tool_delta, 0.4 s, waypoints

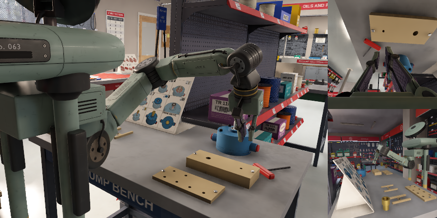R 263 253 743, 22 92 31, -83 1 56, 14. Base. Camera 399, 1 24 97, 100 -3 0

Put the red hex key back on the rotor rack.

R484490522494514470501
